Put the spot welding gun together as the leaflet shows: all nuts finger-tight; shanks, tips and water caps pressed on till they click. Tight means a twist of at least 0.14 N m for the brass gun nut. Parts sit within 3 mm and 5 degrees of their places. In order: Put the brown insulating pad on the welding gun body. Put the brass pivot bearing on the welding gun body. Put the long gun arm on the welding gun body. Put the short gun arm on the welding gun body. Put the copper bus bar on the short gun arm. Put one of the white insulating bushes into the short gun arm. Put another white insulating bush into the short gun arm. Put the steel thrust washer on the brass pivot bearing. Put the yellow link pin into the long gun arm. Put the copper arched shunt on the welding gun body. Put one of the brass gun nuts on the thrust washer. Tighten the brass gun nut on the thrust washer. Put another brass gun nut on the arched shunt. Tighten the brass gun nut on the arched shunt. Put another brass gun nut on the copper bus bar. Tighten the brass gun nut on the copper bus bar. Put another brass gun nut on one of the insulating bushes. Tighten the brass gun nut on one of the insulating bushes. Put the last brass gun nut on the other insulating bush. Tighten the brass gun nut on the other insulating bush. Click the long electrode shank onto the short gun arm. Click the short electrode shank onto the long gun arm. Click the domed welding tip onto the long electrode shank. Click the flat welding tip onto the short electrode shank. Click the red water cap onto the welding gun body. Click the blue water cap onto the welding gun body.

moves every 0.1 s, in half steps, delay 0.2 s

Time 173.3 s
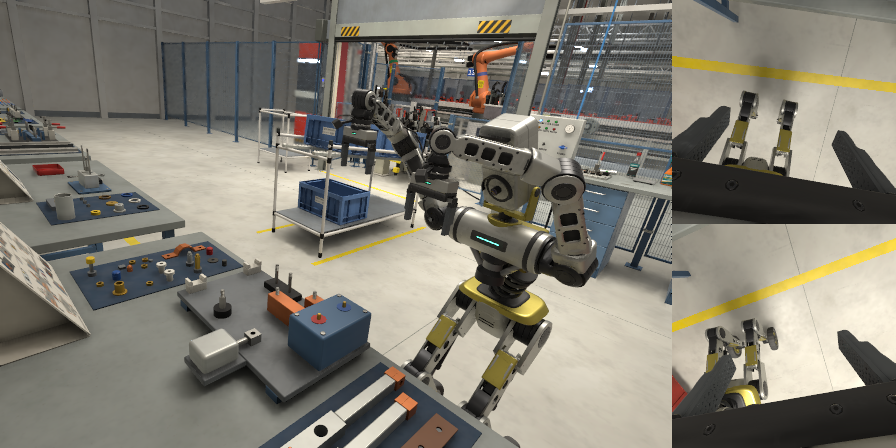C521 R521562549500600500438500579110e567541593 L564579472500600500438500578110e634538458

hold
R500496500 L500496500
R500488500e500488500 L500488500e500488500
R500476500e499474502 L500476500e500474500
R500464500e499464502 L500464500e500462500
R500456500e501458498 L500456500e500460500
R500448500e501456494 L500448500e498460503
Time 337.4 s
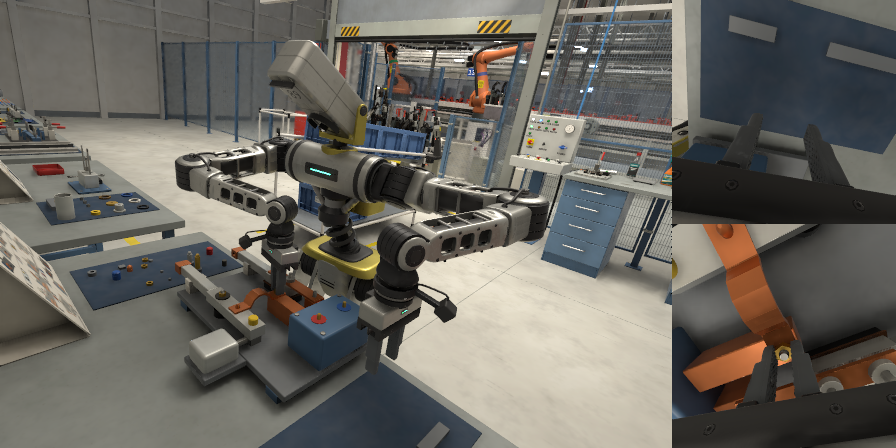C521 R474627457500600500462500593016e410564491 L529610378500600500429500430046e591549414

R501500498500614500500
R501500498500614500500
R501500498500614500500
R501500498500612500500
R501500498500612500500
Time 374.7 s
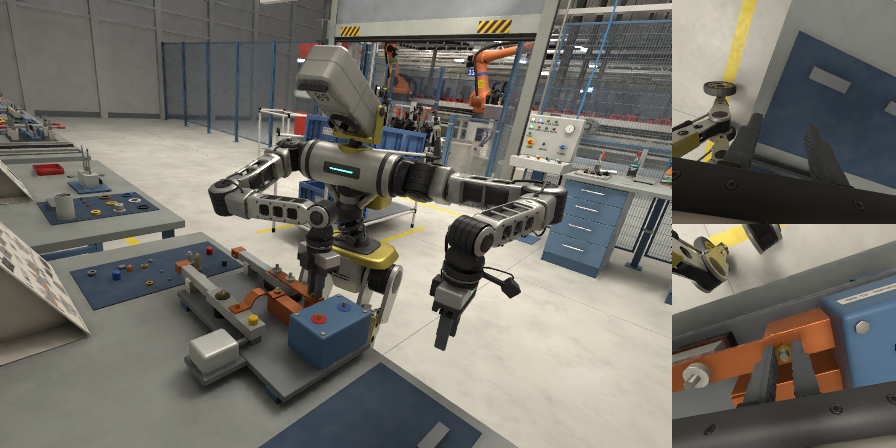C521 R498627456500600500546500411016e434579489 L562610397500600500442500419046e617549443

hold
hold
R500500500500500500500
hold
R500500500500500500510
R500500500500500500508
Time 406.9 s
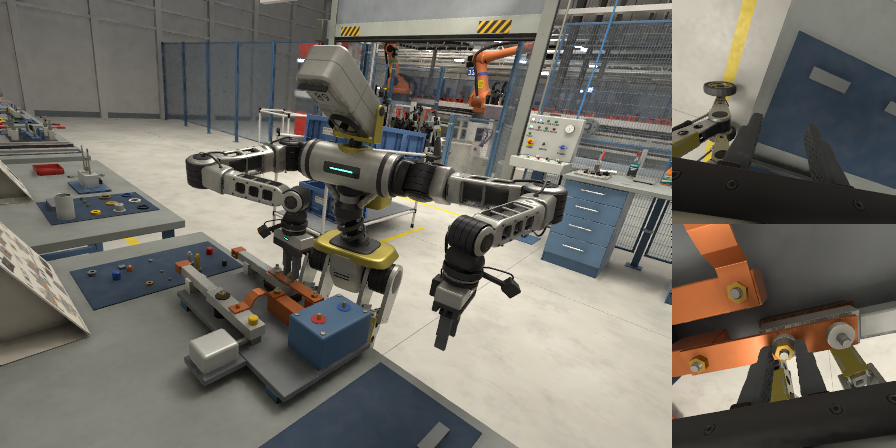C521 R480624473500600500410500543023e413563500 L562610397500600500442500419046e617549443

R500500500500382500500
R500500500500384500500
R500500500500396500477
R500500500500464500500
R501500502500540500500
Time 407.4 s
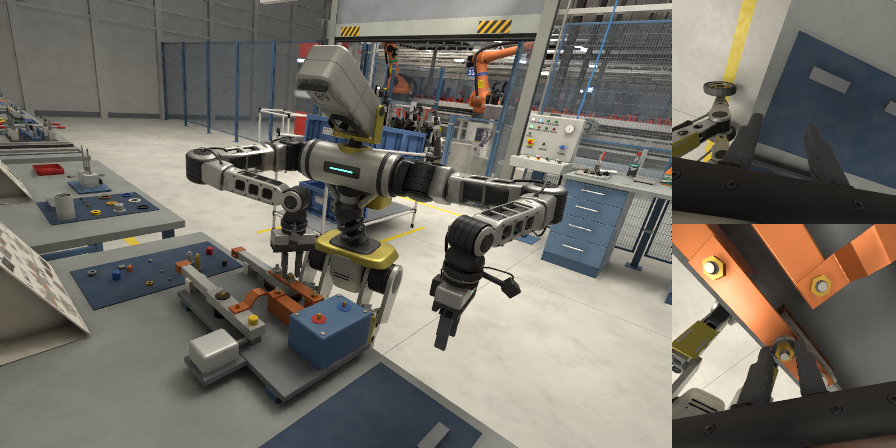C521 R480624473501600500415500448022e414559500 L562610397500600500442500419046e617549443

R500500500500586500500
R500500500500608500500e498504501
R500500500500618500500
R501500502500618500500
R501500502500618500500
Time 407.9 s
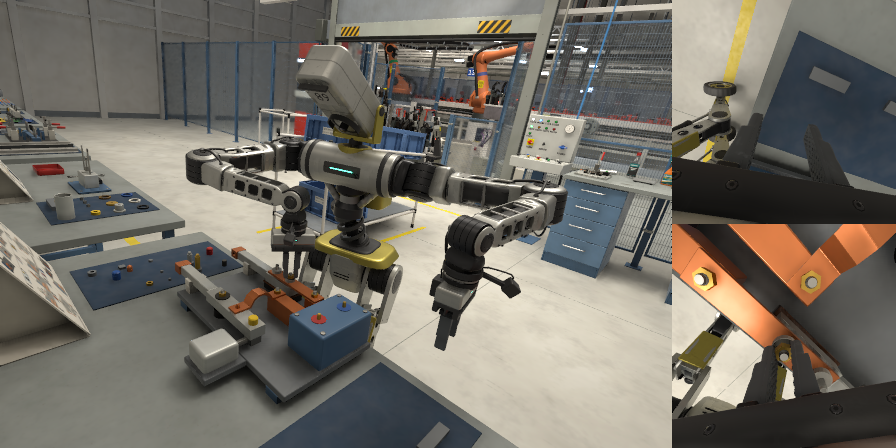C521 R480624473500600500400500501016e413561500 L562610397500600500442500419046e617549443

R501500502500616500500
R501500502502616499500
R501500502502618499500
R503500500500618500500
R503500500500618500500
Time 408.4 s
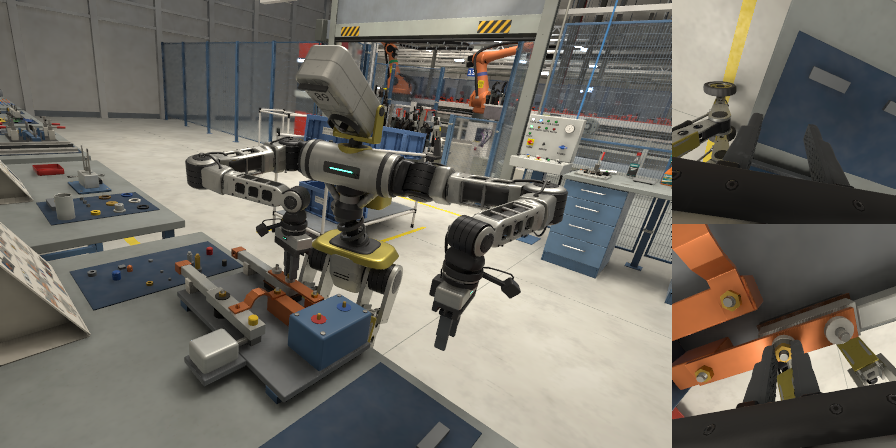C521 R480624473500600500458500591016e413565501 L562610397500600500442500419046e617549443

R503500500500616500500
R503500500500616500500
R502500499500618500500
R502500499500618500500e500512503
R502500499499618498500
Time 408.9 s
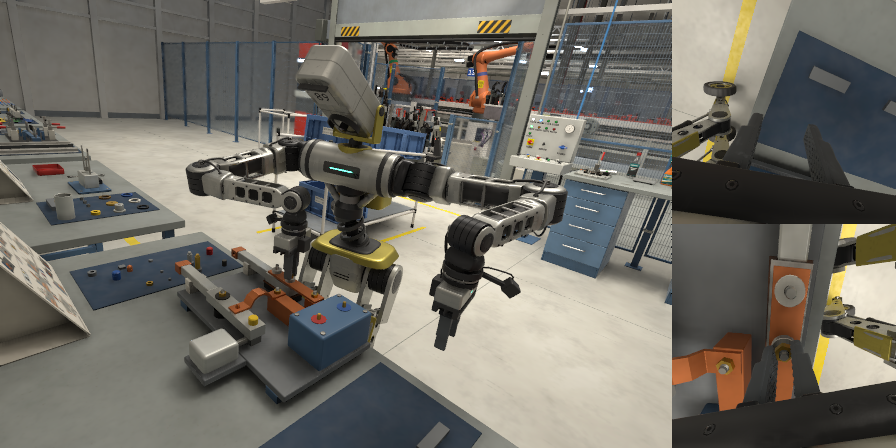C521 R480625473500600500572500569016e414570502 L562610397500600500442500419046e617549443

R502500499500618500500
R502500499500616500500
R502500499500616500500
R502500499500618500500
R502500499500618500500
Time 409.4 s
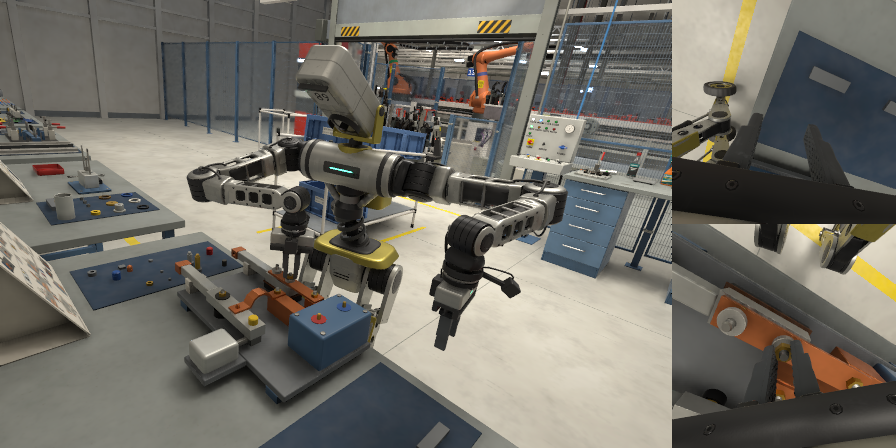C521 R480625473500600500597500475016e415575503 L562610397500600500442500419046e617549443

R502500499500616500500
R500500500500608500500
R500500500500568500500
R500500500500524500500
hold
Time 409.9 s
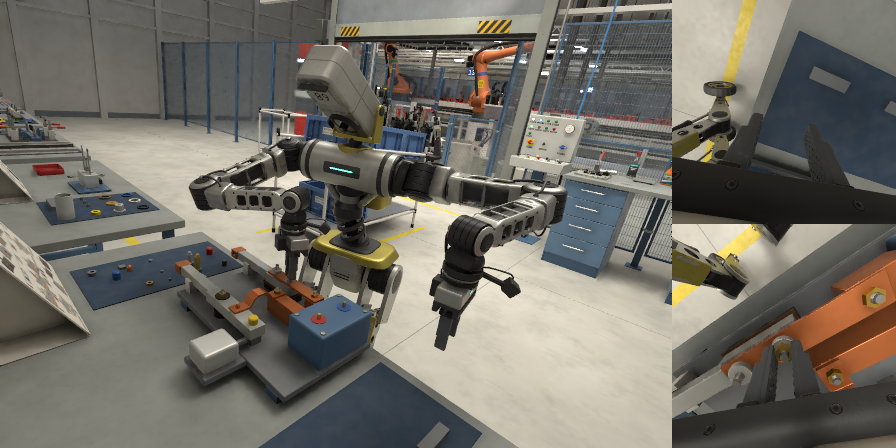C521 R480625473501600500528500404016e416581504 L562610397500600500442500419046e617549443

hold
R500500500500502500510
R500500500500502500508
hold
hold
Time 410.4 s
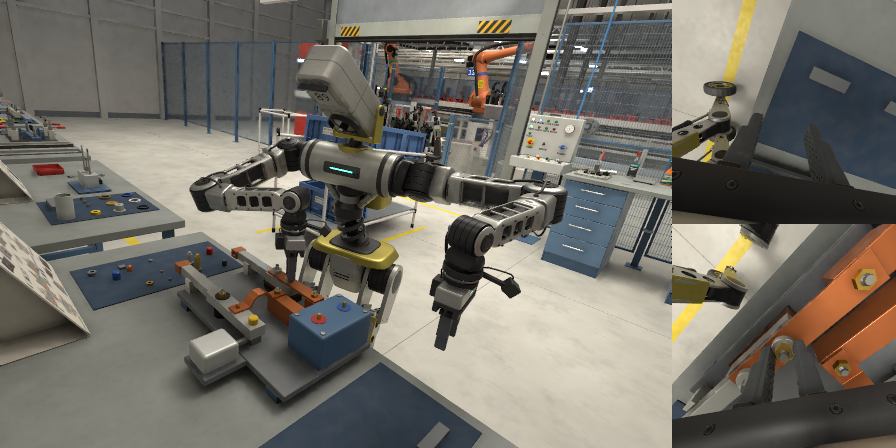C521 R480625473501600500523500403026e416581504 L562610397500600500442500419046e617549443

R500500500498482501500
R500500500498452501500
R500500500500426500500
R500500500502412499500
R500500500500404500500
